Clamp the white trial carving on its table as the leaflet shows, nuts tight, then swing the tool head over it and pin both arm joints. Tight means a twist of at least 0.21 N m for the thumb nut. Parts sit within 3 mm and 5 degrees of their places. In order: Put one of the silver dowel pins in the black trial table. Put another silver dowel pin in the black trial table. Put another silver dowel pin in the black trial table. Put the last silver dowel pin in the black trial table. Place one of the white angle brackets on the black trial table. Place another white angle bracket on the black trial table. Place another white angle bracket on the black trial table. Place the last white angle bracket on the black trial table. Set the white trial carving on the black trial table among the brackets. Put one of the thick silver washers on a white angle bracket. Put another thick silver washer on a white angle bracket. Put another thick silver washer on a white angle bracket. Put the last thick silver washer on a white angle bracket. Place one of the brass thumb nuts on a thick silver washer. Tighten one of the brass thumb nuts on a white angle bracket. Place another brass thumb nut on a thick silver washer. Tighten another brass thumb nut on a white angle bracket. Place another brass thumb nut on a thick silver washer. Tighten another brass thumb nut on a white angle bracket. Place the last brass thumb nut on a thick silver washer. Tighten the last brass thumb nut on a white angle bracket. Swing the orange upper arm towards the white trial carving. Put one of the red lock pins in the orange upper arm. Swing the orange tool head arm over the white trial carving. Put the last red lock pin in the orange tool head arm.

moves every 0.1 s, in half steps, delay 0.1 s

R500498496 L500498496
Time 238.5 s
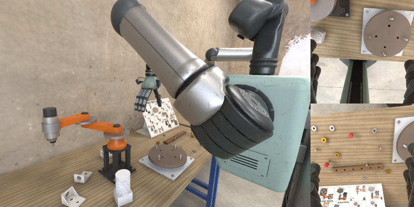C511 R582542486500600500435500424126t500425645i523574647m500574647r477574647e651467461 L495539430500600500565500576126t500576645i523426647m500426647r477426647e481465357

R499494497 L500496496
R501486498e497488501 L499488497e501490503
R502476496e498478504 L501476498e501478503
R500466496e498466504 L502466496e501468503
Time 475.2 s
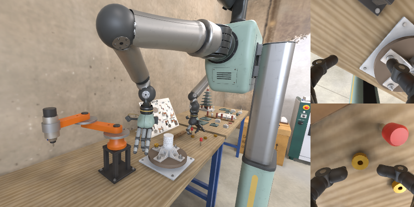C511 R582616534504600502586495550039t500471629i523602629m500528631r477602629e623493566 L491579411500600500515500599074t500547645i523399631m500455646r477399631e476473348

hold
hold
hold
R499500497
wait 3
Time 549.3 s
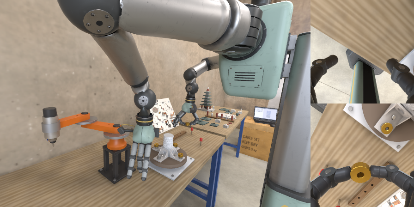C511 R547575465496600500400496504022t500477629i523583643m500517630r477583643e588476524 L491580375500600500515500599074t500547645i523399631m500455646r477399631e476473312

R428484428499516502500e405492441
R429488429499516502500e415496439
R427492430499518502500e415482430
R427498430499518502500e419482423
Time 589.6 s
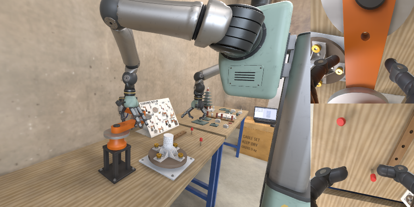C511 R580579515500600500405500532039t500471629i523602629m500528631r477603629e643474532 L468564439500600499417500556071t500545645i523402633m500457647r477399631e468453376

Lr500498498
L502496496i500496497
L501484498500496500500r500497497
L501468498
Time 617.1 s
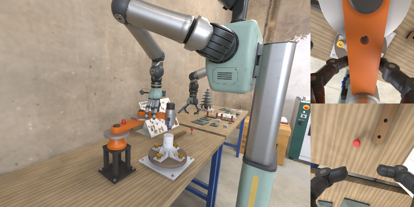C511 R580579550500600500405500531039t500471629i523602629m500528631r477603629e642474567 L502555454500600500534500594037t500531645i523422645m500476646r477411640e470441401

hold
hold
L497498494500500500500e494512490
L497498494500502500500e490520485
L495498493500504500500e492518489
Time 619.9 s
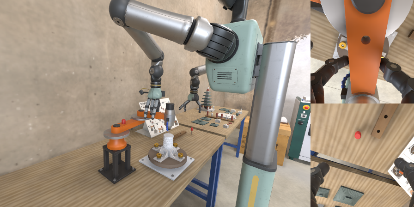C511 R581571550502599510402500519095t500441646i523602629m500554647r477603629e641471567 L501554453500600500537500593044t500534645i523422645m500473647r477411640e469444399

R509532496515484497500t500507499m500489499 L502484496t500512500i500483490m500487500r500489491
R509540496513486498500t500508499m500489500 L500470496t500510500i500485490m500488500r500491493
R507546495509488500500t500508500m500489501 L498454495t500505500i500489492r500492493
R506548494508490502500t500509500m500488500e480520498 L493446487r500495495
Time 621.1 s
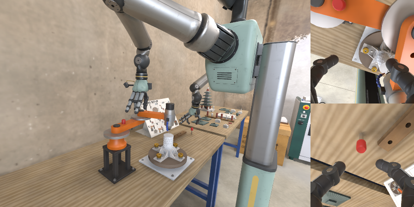C511 R583600549501597526400501501043t500466645i523602629m500526646r477603629e631485567 L481544431501600501537499593072t500546645i523401632m500456647r477402633e473445362

R504514500m500503501 L472500468
Rt500501500m500509502r500501499 L483500477
Rt500502500r500504497 L491500488r500496496
Rr500504496 L498498495
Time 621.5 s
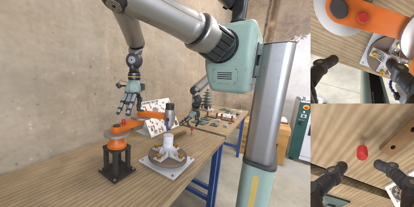C511 R584603549500597526400500501040t500469645i523603629m500527646r477600631e631486566 L474544425500600500537499593072t500546645i523401633m500456647r477401632e474448356

R500498500r500502498 Li500497498
hold
Li500496496
Lr500496496
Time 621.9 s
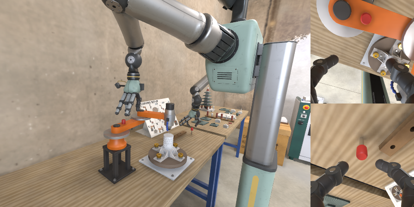C511 R584603550500597526400500501040t500470645i523603629m500528646r477603629e631486566 L475544425500600500537500593072t500546645i523400631m500456647r477402633e474448356

R501504498 Li500498498
R501512498
R501520498
R501526498 Lr500496496
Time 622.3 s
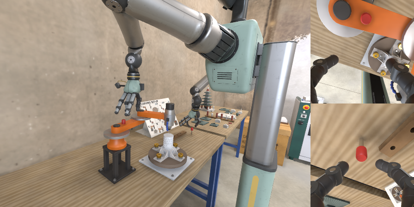C511 R583605549500597526400500501040t500470645i523603629m500528646r477603629e630488566 L475544425500600500537500593072t500546645i523397629m500456647r477402633e474448356

R501526498
R501520498
R501510498
R501502498 Lr500496496
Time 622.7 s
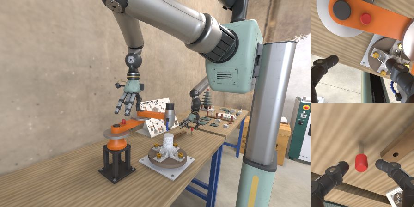C511 R583610549501597526400500501040t500470645i523603629m500528646r477603629e629490566 L475544425500600500537500593072t500546645i523397629m500456647r477402633e474448356

Lr500494494
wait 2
Rt500503500m500497500 Lr500496496
Rt500505500m500496500
Rm500496500
Rt500504500m500496500
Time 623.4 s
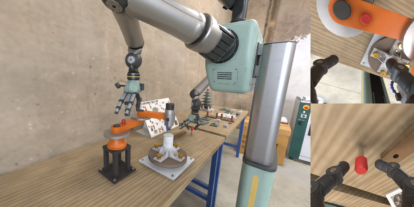C511 R583610549500597526400500501035t500473645i523603629m500525646r477603629e629490566 L475544425500600500537500593072t500546645i523397629m500456647r477401633e474448356

Rt500504500m500496500
Rt500504500m500496500 Lr500496496
Rt500504500m500496500
Rt500504500m500496500
Rt500504500m500496500
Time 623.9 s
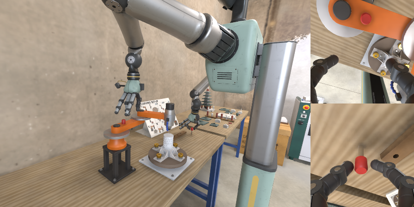C511 R583610549500597526400500501023t500479645i523603629m500519646r477603629e629490566 L475544425500600500537500593072t500546645i523397629m500456647r477402633e474448356

Rt500504500m500496500 Lr500496496
Rt500504500m500496500
Rt500504500m500496500
Rt500502499i500499501m500497499r500499501
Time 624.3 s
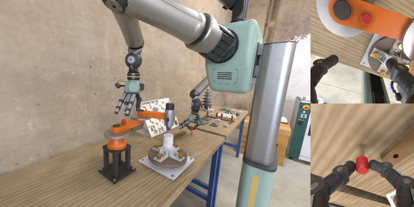C511 R583610549500597526400500501017t500482645i523603629m500517647r477603629e629490566 L475544425500600500537500593072t500546645i523397629m500456647r477402633e474448356

R503500499t500504498i500495505m500492497r500495504 Lr500496496
Rt500505498i500494505m500490496r500494505
Rt500506498i500494505r500494505
Ri500494505r500494505
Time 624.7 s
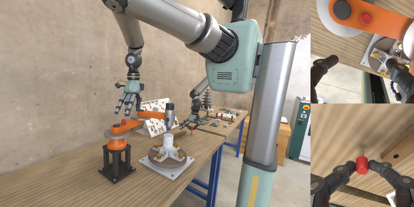C511 R583610549500597526400500501016t500482644i523597634m500515646r477597634e629490566 L475544425500600500537500593072t500546645i523397629m500456647r477402633e474448356

Ri500494505r500494505 Lr500496496
R501496498i500493505r500493505
R500484500i500494504r500493504 L501486498
R498468499500496500500e500480504 L504472497
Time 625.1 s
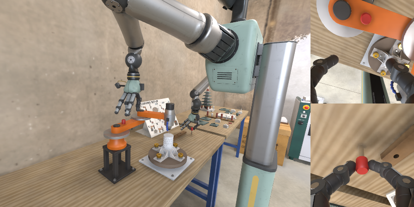C511 R583608549500597526400500500016t500482644i523590639m500515646r477588640e630490566 L474542425500600500537500593072t500546645i523397629m500456647r477403634e475448356

R490446492500488500500i500496503r500494503e499470506 L517462494502500501500r500496496
R481430485500482500500i500495503r500493504e496466507 L529456489502502501500
R466422470497476501500e482466504 L521452491500504500500
R452422458496472500500i500499500r500493503 L504452500497504501500
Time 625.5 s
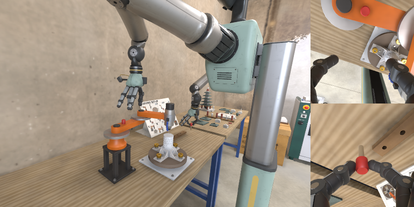C511 R577593545496597524401499485016t500482644i523584643m500515646r477582643e629483567 L478532423500600501539499592072t500546645i523397629m500456647r477403634e477445352

R444426448496470498500i500499500r500496502 L485468510495502502500r500496497
R441434445496470498500i500498501r500497501 L474492513493500501500
R440436444496468498500i500496502 L479522509496498498500e491494525
R441434445498466499500e424458492 L490546501501498498500r500496496
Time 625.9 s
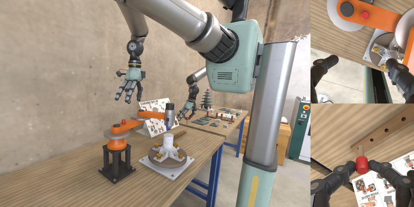C511 R564578533491598520408500462016t500482644i523582643m500515646r477578645e616477567 L474533426500600497538502592072t500546645i523397629m500456647r477401632e476442357

R446430445498466499500e419436490 L501552494504498500500
R450426445500466500500i500498501e426430482 L505548491504498500500r500496497
R450426445500464500500e431422476 L506536494504498500500
R450428445500462500500e437426470 L504524497
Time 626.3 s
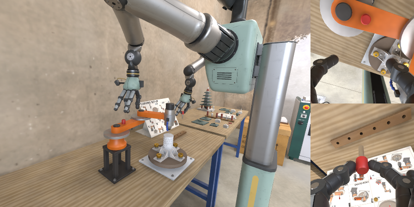C511 R553564523487598518419500441016t500482644i523581644m500515646r477578645e600461564 L474543425500600500537500593072t500546645i523397629m500456647r477399630e475447356

R452428446500464500500e447434468 L502510501502498501500
R452428446500464500500e452424462
R447428443502464501500e452424458
R447436439502466501500e456446460
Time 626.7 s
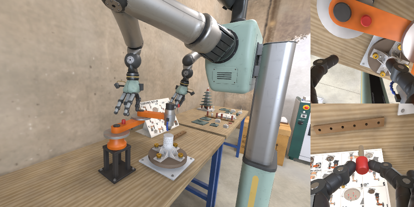C511 R540547509482597514441501420016t500482644i523580644m500515646r477578645e589445555 L474544425500600500536500593072t500546645i523397629m500456647r477397629e474447356

R444440435499468502500e459460459
R441444433501470503500 L503498499
R441454433501474503500
R438460429499476502500
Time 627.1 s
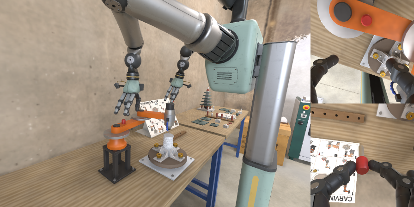C511 R527536495478597510459501409016t500482644i523580644m500515646r477578645e578437546 L474544425500600501536499593072t500546645i523397629m500456647r477397629e475448356

R437464428499476502500
R437468428501478503500e450484442
R437474428501480503500e450486438
R438480427499480502500e453492440
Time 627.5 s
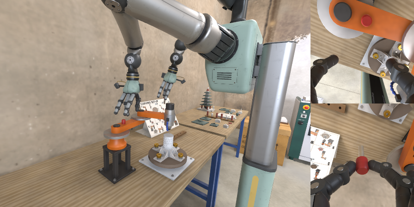C511 R514531481476597507473501404016t500482644i523580644m500515646r477578645e567434533 L474544425500600500536500593072t500546645i523397629m500456647r477397629e475448356

R437486424499480502500
R437490424499480502500
R439498428499480502500
R446506436501480503500
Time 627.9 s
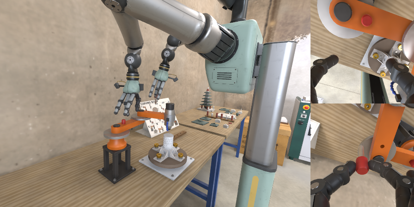C511 R497529463475597503490500401016t500482644i523580644m500515646r477578645e557434519 L474544425500600500536499593072t500546645i523397629m500456647r477397629e474447356

R462518454501482503500
R475528470499484502500
R491528488499490502500
R500522500
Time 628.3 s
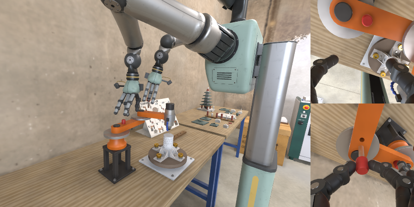C511 R492535457475597501499501400016t500482644i523580644m500515646r477578645e552439512 L474544425500600501536499593072t500546645i523397629m500456647r477397629e474447356

R504512502
R504502500
hold
hold
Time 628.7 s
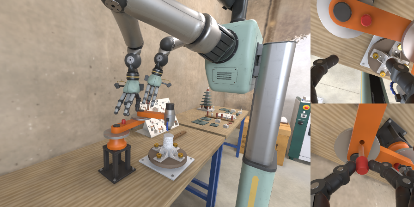C511 R492536457474597501499501400016t500482644i523580644m500515646r477578645e551440513 L474544425500600501537499593072t500546645i523397629m500456647r477397629e474447356

hold
hold
R505498503 L504498502
R507498504 L505498503
R505498503
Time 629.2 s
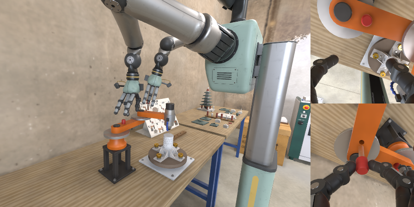C511 R492536457474597501499500400016t500482644i523580644m500515646r477578645e552440513 L474544425500600501536499593072t500546645i523397629m500456647r477397629e474447356

hold
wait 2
R505500498
R506502497
R506506497
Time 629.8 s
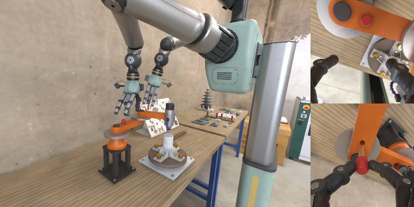C511 R493536457474597501499500400016t500482644i523580644m500515646r477578645e551440513 L474544425500600501536499593072t500546645i523397629m500456647r477397629e474447357

R506508497
R504508497497500501500
R503508499
R504510500500500500500
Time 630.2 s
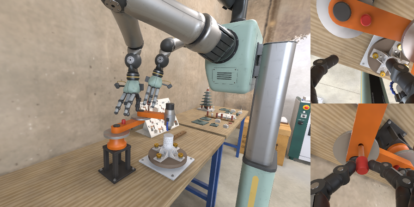C511 R493538457474597500499499400016t500482644i523580644m500515646r477578645e551441513 L474544425500600501536499593072t500546645i523397629m500456647r477397629e474447357

R504510500
R503508499
R503506499 L503498499
R504508500
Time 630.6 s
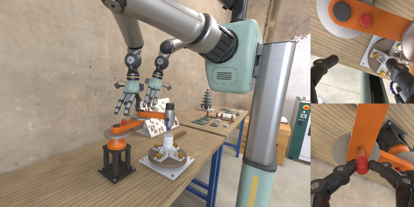C511 R493541457474597500499500400016t500482644i523580644m500515646r477578645e550443513 L474544425500600501536499593072t500546645i523397629m500456647r477397629e474447356

R504510500
R504508500
R504508500
R504510500
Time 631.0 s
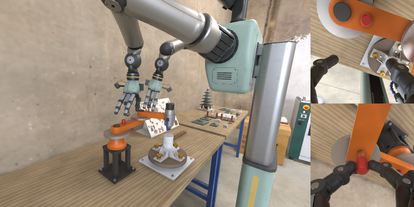C511 R493543457474597500499500400016t500482644i523580644m500515646r477578645e550444513 L474544425500600501536499593072t500546645i523397629m500456647r477397629e474447356

R504510502
R502508501
R502508501
R504510500
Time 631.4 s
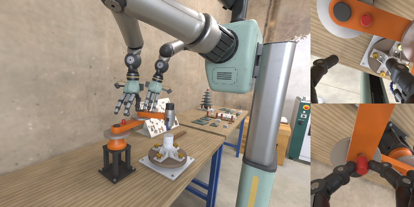C511 R493546457474597500499500400016t500482644i523580644m500515646r477578645e549446513 L474544425500600501536499593072t500546645i523397629m500456647r477397629e474447356

R504510500
R504508500
R503506499
R503504499
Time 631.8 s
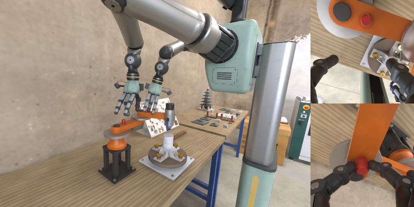C511 R493548457474597500499500400016t500482644i523580644m500515646r477578645e549447513 L474544425500600501536499593072t500546645i523397629m500456647r477397629e474447356

hold
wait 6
Rt500503499m500496499
Rt500501500m500499500
Rt500499500m500501500
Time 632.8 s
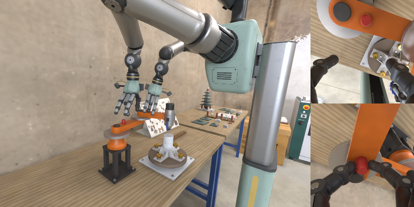C511 R493548457474597500499500400018t500481645i523580644m500517646r477578645e549447513 L474544425500600501536499593072t500546645i523397629m500456647r477397629e474447356

Rt500499500
Rt500499500m500501500
R503498499t500499500m500501500
Rt500495500i500501499m500505500r500502499
Rt500490500i500512493m500509500r500512494
Rt500489500i500514492m500510500r500514492
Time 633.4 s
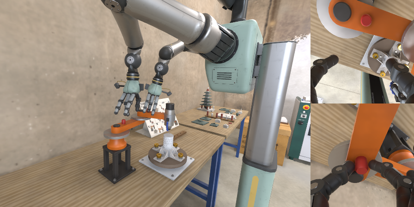C511 R493548457474597500499500400023t500478645i523581644m500519646r477579645e549447513 L474544425500600501536499593072t500546645i523397629m500456647r477397629e474447356

Rt500493500i500515490r500514492
Rt500497500i500511492r500513491
Ri500508493r500510492
R504490500i500506495r500508493
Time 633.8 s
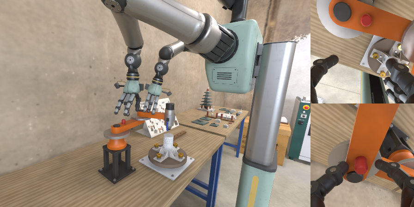C511 R493548457474597500499500400040t500470645i523597634m500527646r477596635e549447513 L474544425500600501536499593072t500546645i523397629m500456647r477397629e474447356

R504476500i500504497r500505496
R510458510
R519444527500502496500i500501499
R533442548498504492500
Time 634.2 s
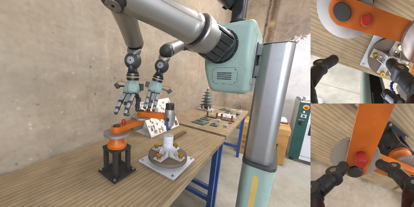C511 R494542458474597500499500400040t500470645i523602630m500528646r477603629e551443516 L474544425500600501536499593072t500546645i523397629m500456647r477397629e474447356

R547450567496508491500i500502498
R557460579496508491500
R562468582497508489500e556478568 L504498502
R565478581497508489500
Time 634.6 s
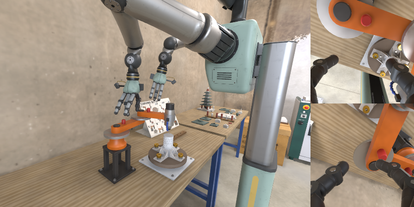C511 R506531475482598498493497400040t500470645i523601631m500528646r477602629e563437531 L474544425500600501537499593072t500546645i523397629m500456647r477397629e474447357

R567490581497508489500
R569502577495506488500
R571512574495506488500
R574526568495504488500e559514551
